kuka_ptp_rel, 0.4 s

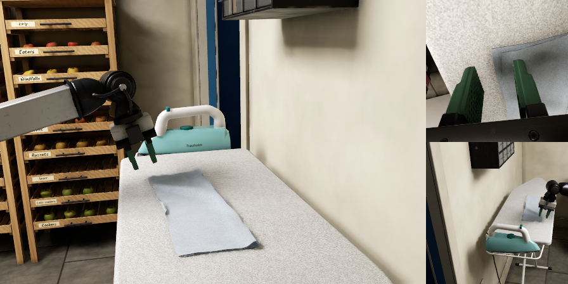R joints -18 102 159 186 -3 -87 -77, 812 268 928, 26 3 -97, 96 8 26, 35. Camera 794 -719 1201, 18 96 -23, 98 -19 -3

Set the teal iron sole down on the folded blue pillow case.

PTP_REL {A1 0.75, A2 0.26, A3 22.9, A4 22.7, A5 2.50, A6 -12.34, A7 -0.45}
GRIP(34.7)
